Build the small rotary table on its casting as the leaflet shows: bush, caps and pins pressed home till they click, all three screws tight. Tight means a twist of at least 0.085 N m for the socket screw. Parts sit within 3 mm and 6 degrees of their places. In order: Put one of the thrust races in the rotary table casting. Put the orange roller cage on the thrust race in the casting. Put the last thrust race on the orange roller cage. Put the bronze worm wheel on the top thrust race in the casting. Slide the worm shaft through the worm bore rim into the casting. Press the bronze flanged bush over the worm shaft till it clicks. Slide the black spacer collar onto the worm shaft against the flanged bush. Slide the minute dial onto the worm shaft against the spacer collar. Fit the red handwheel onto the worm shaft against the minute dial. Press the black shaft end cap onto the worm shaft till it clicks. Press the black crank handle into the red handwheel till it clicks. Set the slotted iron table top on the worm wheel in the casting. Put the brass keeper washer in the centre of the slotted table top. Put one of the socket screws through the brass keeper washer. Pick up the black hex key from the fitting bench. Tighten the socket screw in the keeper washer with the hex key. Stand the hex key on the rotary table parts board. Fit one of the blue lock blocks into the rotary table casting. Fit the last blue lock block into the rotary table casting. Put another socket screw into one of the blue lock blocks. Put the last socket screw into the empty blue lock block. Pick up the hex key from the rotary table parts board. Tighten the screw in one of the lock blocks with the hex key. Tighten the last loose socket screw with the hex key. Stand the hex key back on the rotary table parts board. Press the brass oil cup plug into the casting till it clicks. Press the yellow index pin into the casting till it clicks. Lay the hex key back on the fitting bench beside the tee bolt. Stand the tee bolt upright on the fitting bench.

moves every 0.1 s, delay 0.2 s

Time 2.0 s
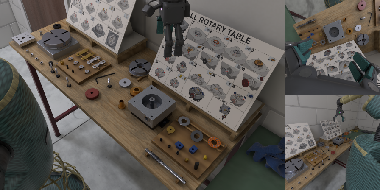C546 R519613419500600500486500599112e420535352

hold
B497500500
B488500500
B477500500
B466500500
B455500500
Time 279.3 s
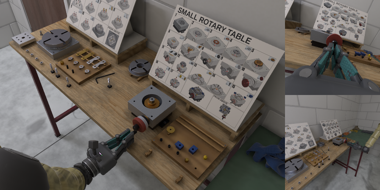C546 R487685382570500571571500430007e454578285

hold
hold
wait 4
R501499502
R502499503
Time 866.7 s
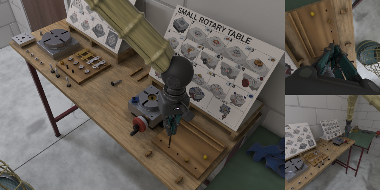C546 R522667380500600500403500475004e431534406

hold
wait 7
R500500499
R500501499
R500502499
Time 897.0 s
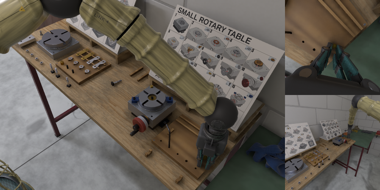C546 R550685361500600500594500466012e456558389

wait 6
R500499500500500500515
R500499500500500500505
R499500500
hold
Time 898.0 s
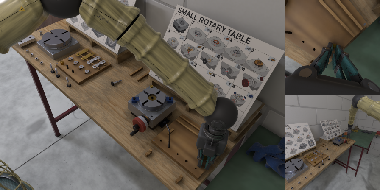C546 R551685361500600500594500466016e456558389

R499500501
R500500501
hold
R499500500
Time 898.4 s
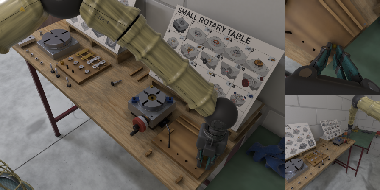C546 R550686361500600500594500466016e456559389

hold
hold
hold
hold
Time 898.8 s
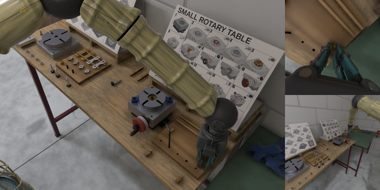C546 R551686361500600500594500466016e456559389

R499499500500500500484
hold
hold
hold
hold
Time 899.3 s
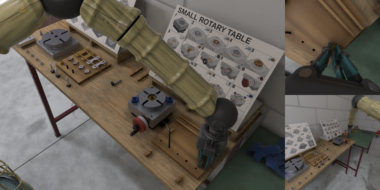C546 R551686361500600500594500466011e456559389

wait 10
R499497500
R499496500
R499494500
R499492501
R499491501
R499490501500499500500
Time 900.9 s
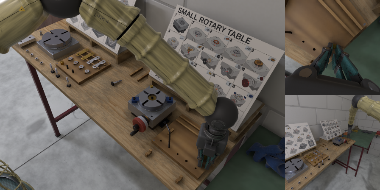C546 R550685361500600500594500466011e456558389

R497483503500497500500
R495476504500495500500e490488509
R494471505500494500500e488488515
R493469507500492500500
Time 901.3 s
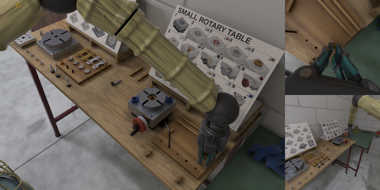C546 R550680362500600500595501468011e454555390

R491470509499490500500
R487473511499488500500
R483477514500486501500
R480482518500485501500e481485516
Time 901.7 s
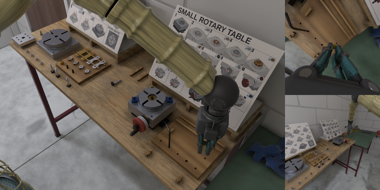C546 R547667365500600500598500480011e448547394

R479488519500484500500
R479491520500484500500
R478492519500484501500
R476493520500484501500
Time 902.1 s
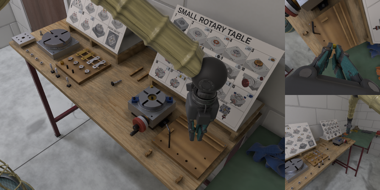C546 R539660372500600500600500502011e440539399

R474495522500485500500
R473497521500487500500e480490518
R473498520500488501500e479496525
R474500520500489501500
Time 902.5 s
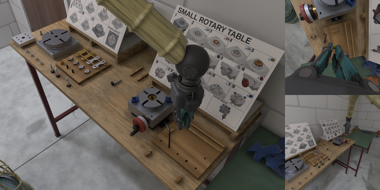C546 R529657380500600500597500526011e432531402

R474501519500489500500
R474501518500489500500
R477504517500490501500
R483507514500492501500
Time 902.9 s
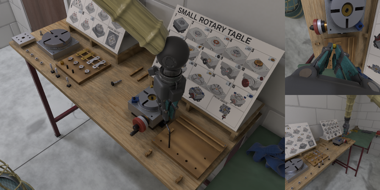C546 R518657389500600500591500542011e423527410

R490513509
R497514503500499500500
R499514500
R499513500
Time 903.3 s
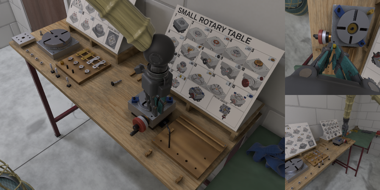C546 R510660395499600500585501553011e419526412

R499509500
R500505500
R500502500
hold
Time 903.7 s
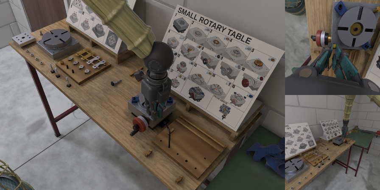C546 R510666395499600500585501553011e422528412

R499500499
hold
hold
hold
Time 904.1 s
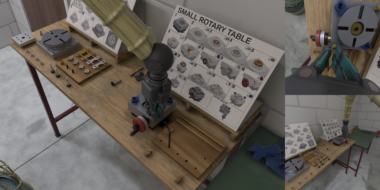C546 R510667395500600500585501553011e422528412

hold
R500499501
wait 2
R500501501
R500502501
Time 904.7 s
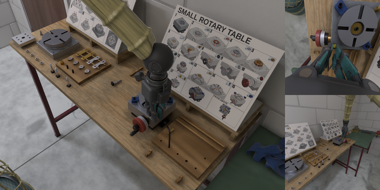C546 R510667395500600500585501553011e422529412

R500503501
R500503501
hold
hold
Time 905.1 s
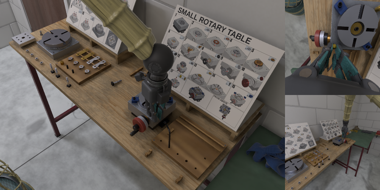C546 R510668395499600500585501553011e422529412

hold
R499500500
R499501500
R500501500
R500501500
R500501500
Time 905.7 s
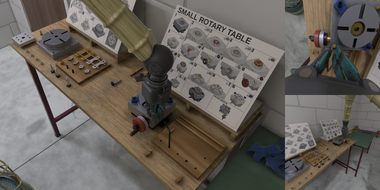C546 R510668395500600500585501553011e423529412

R499501500
R499501500
R499501500
R499501500
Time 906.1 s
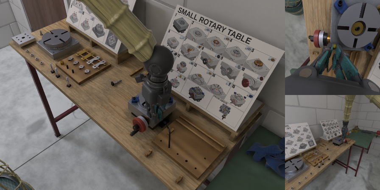C546 R510669395499600500585501553011e423530412

R500501501
R500501501
R500501500
hold
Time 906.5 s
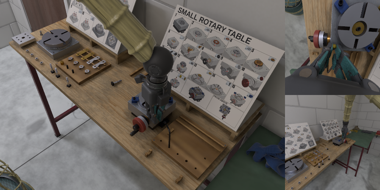C546 R510670395500600500585501553011e423530412

hold
hold
hold
hold
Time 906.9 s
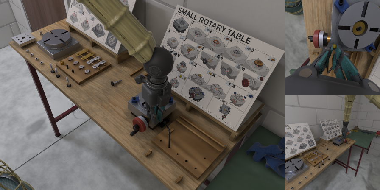C546 R510670395499600500585501553011e424530412

hold
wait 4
R499500500
R499501499
R499502499
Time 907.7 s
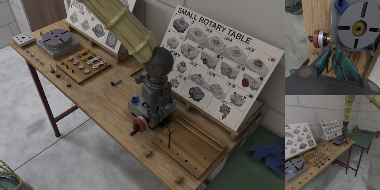C546 R510670395500600500585501553011e424530412

R499502500
R499502501
R499503501
R500504500
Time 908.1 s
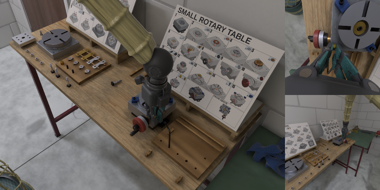C546 R510671395500600500585500553011e424531412

R500505500
R500506500
R499506500
R499507500
hold
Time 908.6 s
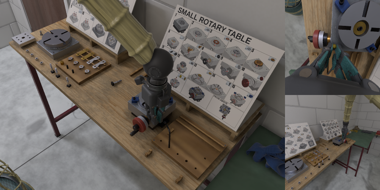C546 R510671395499600500585500553011e425531412

R500508501
R500509501
hold
hold
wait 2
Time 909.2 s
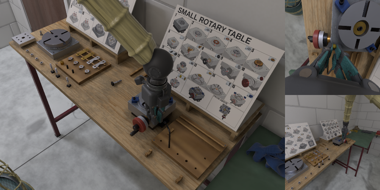C546 R510671395499600500585500553011e425531412

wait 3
R500507501
R499506501
R499504501
R499503501
R500502501
R500501501
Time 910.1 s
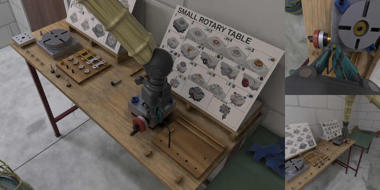C546 R510671395500600500585500553011e424531412

R500500501
R499499501
R500498500
hold
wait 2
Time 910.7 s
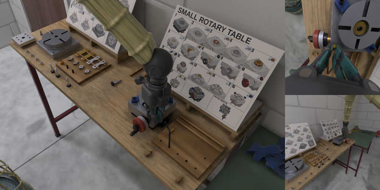C546 R510671395500600500585501553011e424531412

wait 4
R500499500
R500500500
hold
hold
R499500501500500500514
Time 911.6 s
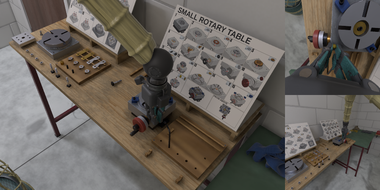C546 R510671395500600500585500553011e424531412

R499500501500500500505
hold
hold
hold
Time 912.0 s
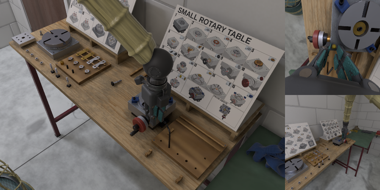C546 R510671395500600500585500553017e424531412

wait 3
R500497500
R500494500
R499489500
R499485500
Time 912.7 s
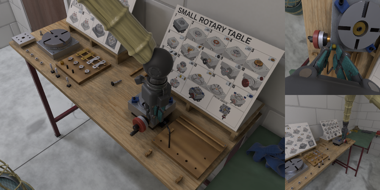C546 R510670395499600500585500553016e424531412

R499483500
R499482499501502500508
R500484497502506499500
R500486495503510498500
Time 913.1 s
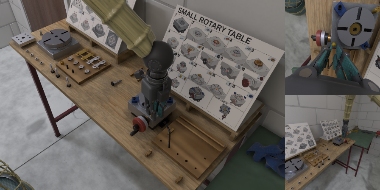C546 R510664395500600500585500553016e421528412

R499491493504512498500
R499495493504513499500
R500496493504514499500
R500497493505514498500
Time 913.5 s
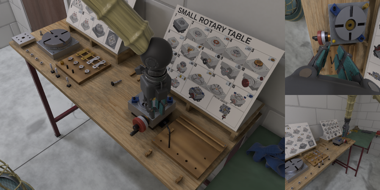C546 R510659393503600505592496539024e419524409

R499497493505513498500
R498496493504513498500
R499496494504513498500
R500496494504513498500
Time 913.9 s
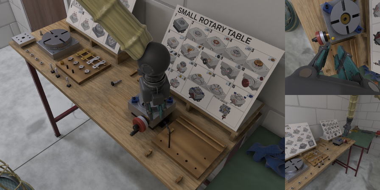C546 R510658389506599511598492518024e419521406

R499496493504514498500
R499497492504514498500
R499497492505513498500
R499497493506513498500
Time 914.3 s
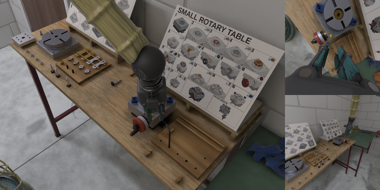C546 R510656386512598515599488497024e418518403

R499498493506512498500
R500498494507511498500
R500499494508511497500
R500501492509510497500e507487459
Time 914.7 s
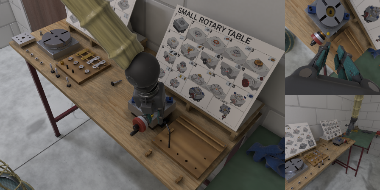C546 R509655383518596521596487477024e418515397

R499502492510509497500
R500501492511509496500
R500502493512508496500
R500502493512507496500
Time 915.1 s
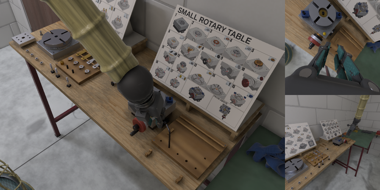C546 R510656380527591531591487461024e420510381

R500502492511507496500e509498435
R500502492511508496500e507502449
R500503493511508496500e506504470
R500503493511508496500e507506487
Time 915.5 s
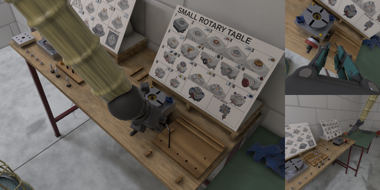C546 R510657377536583543585489449024e424507354

R500502493511508496500e507506499
R500503492512507495500e509508507
R501504492512507494500e513511511
R501506494512506494500e516514512
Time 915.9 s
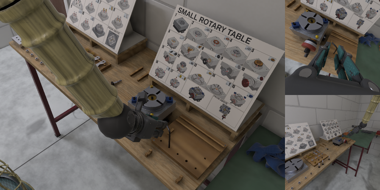C546 R510658374546572551578495437024e427509346

R501508495512505493500e519518511
R501509496511503492500e521521510
R501510496511502492500e524525508
R500512497511501491500e527529506
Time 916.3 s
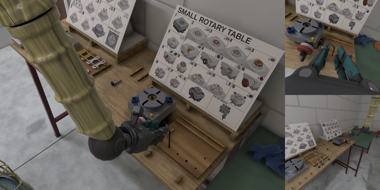C546 R511661371557558558572499430024e434515351

R501514497511501490500e528533504
R501514497511500490500e528535503
R500514497511500490500e528538502
R500514498511500490500e527539501
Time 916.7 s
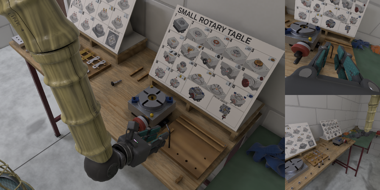C546 R512667369565539565570501429024e444527354

R501515500509500490500e525540505
R503515501508499490500e523541510
R505514503505499491500e518537517
R505514504502500492500e514533523
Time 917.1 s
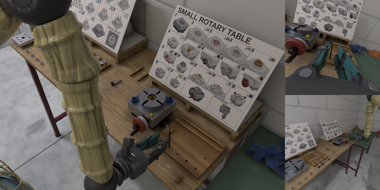C546 R512673368570520569570500429024e455543356

R505512507501500493500e510529526
R504510507500500494500
R503508505500500495500
R501505503500500497500
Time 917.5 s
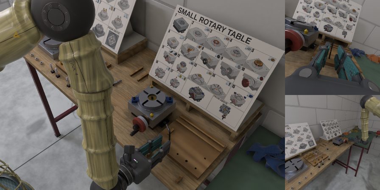C546 R515679370571510570571495429024e462558365

R500502503
hold
hold
hold
